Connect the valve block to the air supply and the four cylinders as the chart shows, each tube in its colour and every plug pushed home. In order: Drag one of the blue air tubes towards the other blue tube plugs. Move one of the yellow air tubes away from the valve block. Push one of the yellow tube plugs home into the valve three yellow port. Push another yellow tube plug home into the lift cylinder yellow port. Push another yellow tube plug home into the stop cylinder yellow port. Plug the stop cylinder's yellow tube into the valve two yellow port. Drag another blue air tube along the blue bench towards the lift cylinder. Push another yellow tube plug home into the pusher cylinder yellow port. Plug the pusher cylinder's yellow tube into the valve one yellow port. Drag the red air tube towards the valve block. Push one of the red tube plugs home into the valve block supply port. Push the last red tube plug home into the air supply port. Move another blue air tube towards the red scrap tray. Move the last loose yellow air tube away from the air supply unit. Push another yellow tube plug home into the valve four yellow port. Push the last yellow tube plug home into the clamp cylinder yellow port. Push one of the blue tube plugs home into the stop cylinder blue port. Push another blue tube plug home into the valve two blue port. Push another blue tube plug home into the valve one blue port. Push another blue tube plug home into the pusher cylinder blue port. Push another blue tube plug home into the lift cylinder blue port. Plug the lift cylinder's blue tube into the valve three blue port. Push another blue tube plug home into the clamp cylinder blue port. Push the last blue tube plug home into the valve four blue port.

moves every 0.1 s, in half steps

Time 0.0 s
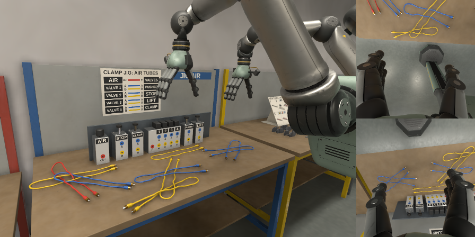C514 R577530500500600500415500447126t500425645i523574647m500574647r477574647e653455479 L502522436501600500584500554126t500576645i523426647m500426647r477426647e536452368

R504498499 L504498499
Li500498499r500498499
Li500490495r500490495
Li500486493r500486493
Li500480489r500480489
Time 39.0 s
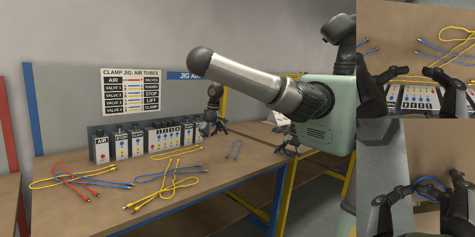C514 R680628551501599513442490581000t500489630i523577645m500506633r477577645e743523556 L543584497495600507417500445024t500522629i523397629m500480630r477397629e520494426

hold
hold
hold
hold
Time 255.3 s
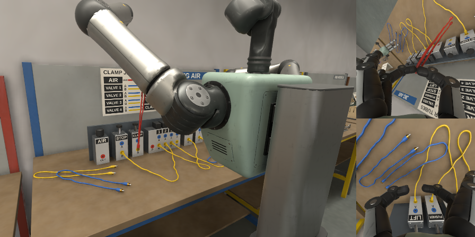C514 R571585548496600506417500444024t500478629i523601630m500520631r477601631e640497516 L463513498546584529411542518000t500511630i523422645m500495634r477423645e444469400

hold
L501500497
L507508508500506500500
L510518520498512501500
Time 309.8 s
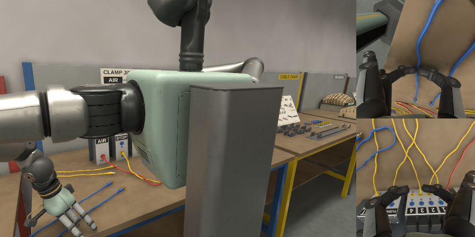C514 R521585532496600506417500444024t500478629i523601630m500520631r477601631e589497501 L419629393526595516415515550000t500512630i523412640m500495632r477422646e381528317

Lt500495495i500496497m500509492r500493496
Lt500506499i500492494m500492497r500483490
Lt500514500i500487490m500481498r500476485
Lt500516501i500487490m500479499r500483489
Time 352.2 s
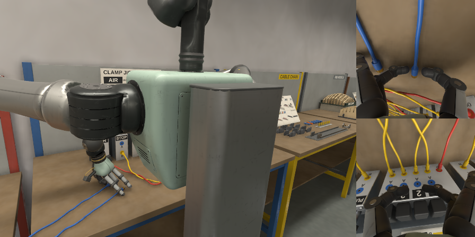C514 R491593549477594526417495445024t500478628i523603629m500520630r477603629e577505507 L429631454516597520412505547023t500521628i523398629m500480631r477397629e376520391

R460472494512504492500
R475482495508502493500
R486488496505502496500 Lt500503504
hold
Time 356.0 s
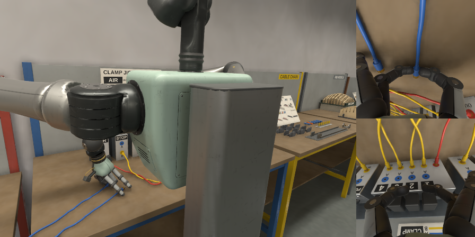C514 R487590549481593532415501447024t500478628i523603629m500520630r477603629e569502508 L429631453517597520412506547006t500515628i523399630m500490630r477398630e376520390

R496518487496496499500t500503500m500497500
R492538473491490497500t500505500m500495500
R487556466487486493500e471520509
R483566466487486493500m500495500e463522510
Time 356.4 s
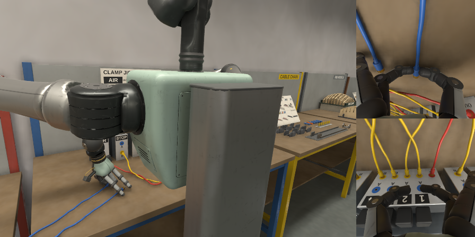C514 R485599544482596524420500440016t500482628i523603629m500516630r477603629e566505509 L429631453517597520412506547006t500515628i523399630m500490630r477398630e376520390

R485570478491490497500t500503500m500495500e463528510
R487566492493494498500m500495500
R492550502t500503500
R495536504t500504500
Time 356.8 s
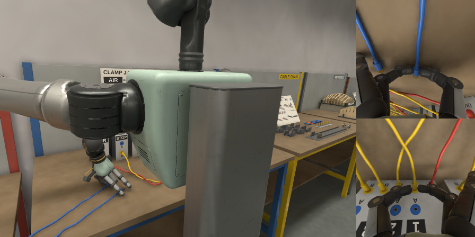C514 R482612543483597519422498437010t500484629i523603629m500511630r477603629e560511511 L429631453517597520412506547006t500515628i523399630m500490630r477398630e376520391

R499516503t500504500
Rt500501499m500497499
Rt500504497i500496503m500491495r500496503
Rt500502500i500499500m500500501r500499500
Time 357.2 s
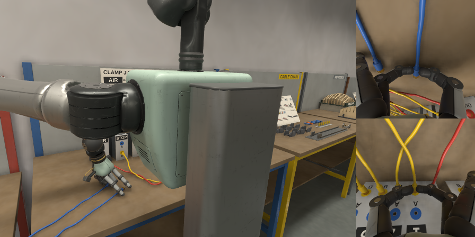C514 R482614543483597519422498438001t500487628i523601631m500506628r477601631e559512511 L429631453517597520412505547006t500515628i523399630m500490630r477398630e376520390

Rt500503499i500498501m500496498r500498501
Rt500500502i500503498m500505503r500503498
Rt500500501i500502499r500502499
hold
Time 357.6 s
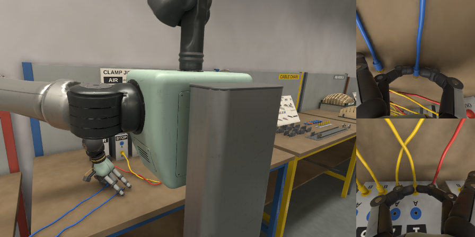C514 R482614543483597519422498438003t500488629i523603629m500509630r477603629e559512511 L429631453517597520412506547006t500515628i523399630m500490630r477398630e376520390

hold
hold
R500508500
R499518504
R499522504
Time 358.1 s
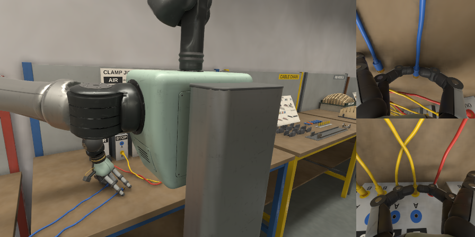C514 R482616544483597519422498438004t500488629i523602630m500510631r477602630e558513512 L429631453517597520412505547006t500515628i523399630m500490630r477398630e376520390

R501520502
R500518500
R500514500
R499508498
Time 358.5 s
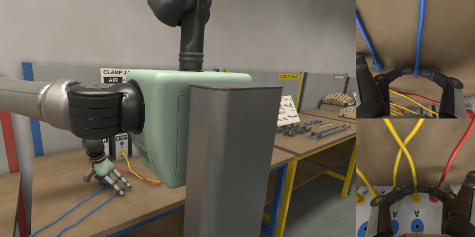C514 R481620545483597519422498438004t500488629i523602630m500510631r477602630e557516512 L429631453517597520412506547006t500515628i523399630m500490630r477398630e376520390

hold
hold
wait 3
R499498503
R497500505
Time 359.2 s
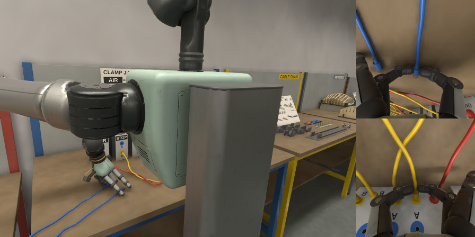C514 R481621545483597519422498438004t500488629i523602630m500510631r477602630e557516512 L429631453517597520412506547006t500515628i523399630m500490630r477398630e376520390

R495500506
R497498505
R497498505
R499500503
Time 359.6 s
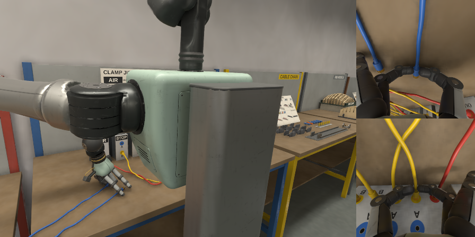C514 R480621546483597519422498438004t500489629i523602630m500511631r477602630e556516512 L429631453517597520412506547006t500515628i523399630m500490630r477398630e376520391

R499500503m500499499
hold
hold
R497498503
Rt500499501
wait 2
R497498505m500498500
R495498506501498502500
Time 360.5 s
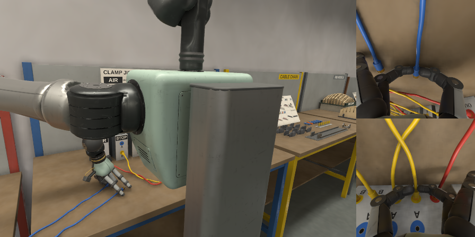C514 R480621546483597519422498438004t500489629i523602630m500511630r477602630e555516512 L429631453517597520412505547006t500515628i523399630m500490630r477398630e376520391

R494498506
R494498508
Rt500499501
hold
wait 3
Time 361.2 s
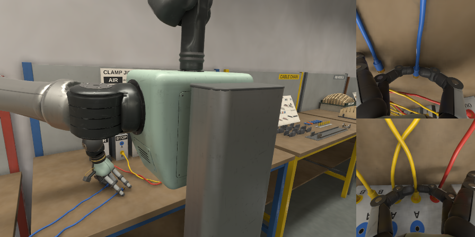C514 R480621546483597519422498437004t500489629i523602630m500510631r477602630e555517512 L429631453517597520412505547006t500515628i523399630m500490630r477398630e376520391

R495498506t500496501m500501499
R498498501
R500496500t500496501
R502492499t500496502m500501500
R504478499
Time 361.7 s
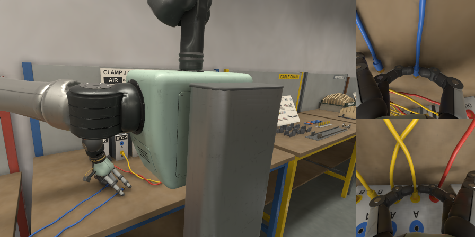C514 R480621546482597519422498437007t500486629i523602630m500511630r477602630e556516512 L429631453517597520412506547006t500515628i523399630m500490630r477398630e376520391

R503458497501500502500m500501501e508476498
R505434496505504503500t500499500e515464495
R510416497510508505500t500501499e529460493
R512416498511508507500t500502499e533464492
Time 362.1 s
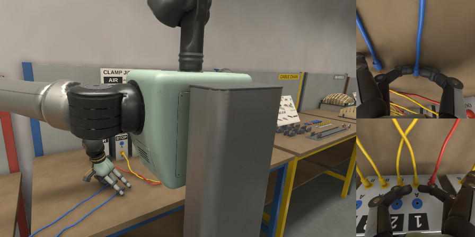C514 R481608546481595524420499440010t500484630i523602630m500512631r477602630e561509511 L429631453517597520412506547006t500515628i523399630m500490630r477398630e376520390

R511428501510508505500t500502499
R507444502509508503500
R504462501505506503500
R502480499503504503500
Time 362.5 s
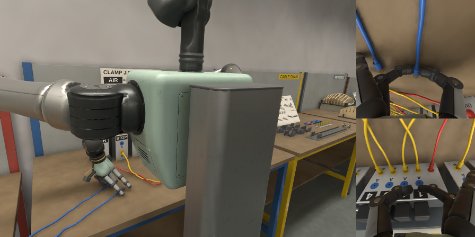C514 R483595547479593530417499444008t500486629i523602630m500512631r477602630e566504509 L429631453517597520412506547006t500515628i523399630m500490630r477398630e376520390

hold
R501498497
hold
hold
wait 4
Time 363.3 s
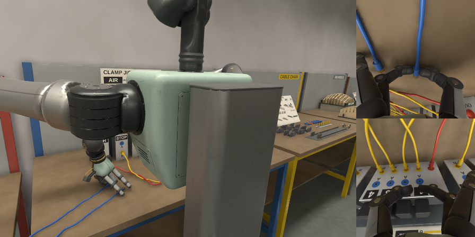C514 R483595547478592531417499445008t500486629i523602630m500512631r477602630e567504509 L429631453517597520412506547006t500515628i523399630m500490630r477398630e376520390

R499510496497498497500t500498500m500502500
R498526494492498494500
R496540493489498491500
R494550494486498488500
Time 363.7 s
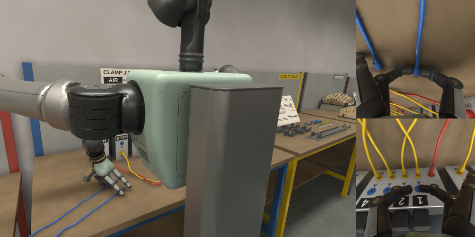C514 R482601546483595525418500443011t500484629i523602630m500513631r477602630e563506510 L429631453517597520412506547006t500515628i523399630m500490630r477398630e376520390

R494554494484496488500
R494554494486496490500e451522505
R496550495489498493500e455522504
R497544497494498494500e465524503
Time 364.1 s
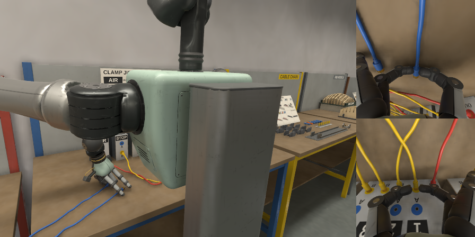C514 R481612545489598515419500442012t500484629i523602630m500514631r477602630e553511511 L429631453517597520412506547006t500515628i523399630m500490630r477398630e376520390

R500538500497500497500e475522502
R500530500
R500522500
R499514498
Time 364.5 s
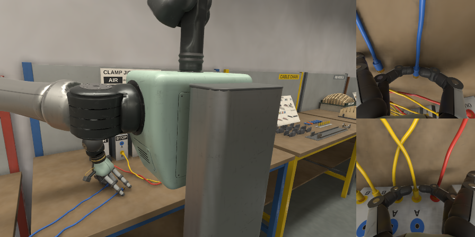C514 R481620545490599514419500442012t500484629i523602630m500514631r477602630e550514511 L429631453517597520412505547006t500515628i523399630m500490630r477398630e376520390

R499506498
hold
hold
R502498499
hold
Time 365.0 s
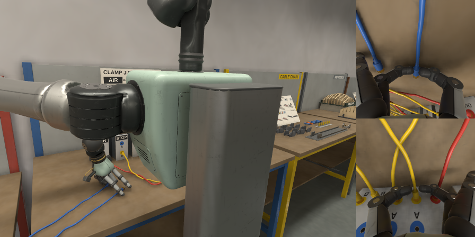C514 R481620545490599514419500442012t500484629i523602630m500514631r477602630e550515512 L429631453517597520412506547006t500515628i523399630m500490630r477398630e376520390

hold
hold
R498502501t500505500m500496500
R497504505501500502500t500506500m500495500
Rm500495500
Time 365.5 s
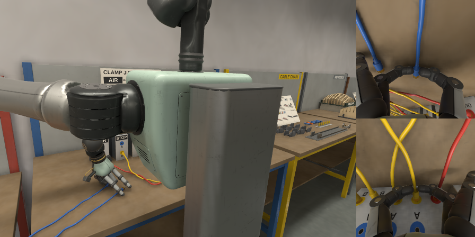C514 R480621546490598514419500442007t500487629i523602630m500511631r477602630e549516512 L429631453517597520412506547006t500515628i523399630m500490630r477398630e376520390

Rt500502500m500494500
Rt500502498m500494497
Rt500510493i500498502m500482488r500498502
Rt500518487i500494505m500473477r500495505
